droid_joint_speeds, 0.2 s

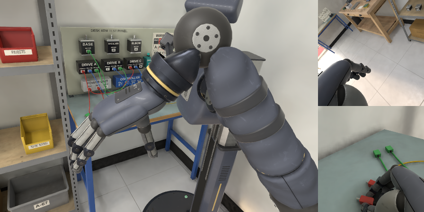R joints 23 32 94 57 -79 -84 144, 1 -774 13, -41 -53 -75, -79 62 0, 2, tips 17 33 124, 16 57 125, 6 44 69, -10 40 61, -21 40 55. L joints 5 82 43 112 88 -102 17, 389 470 431, 0 0 -100, -100 0 0, 96, tips 15 12 123, 21 -106 124, 4 -106 125, -13 -107 122, -28 -104 102. Torso joints 744. Base. Camera 389 745 666, -19 -87 -46, -98 17 9

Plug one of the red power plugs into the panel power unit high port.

[0.01, -0.01, -0.01, 0.03, 0.00, -0.01, -0.03, 0.99, 0.000, 0.000, 0.000, 0.000, 0.000, 0.000, 0.000, 0.000, -0.005, 0.000, 0.000, -0.005, -0.001, 0.000, -0.008, 0.00, 0.00, 0.00, 0.00, 0.00, 0.00, 0.00, 0.00, 0.000, 0.000, 0.000, 0.000, 0.000, 0.000, 0.000, 0.000, 0.000, 0.000, 0.000, 0.000, 0.000, 0.000, 0.000, 0.000, 0.000, 0.000, 0.00]
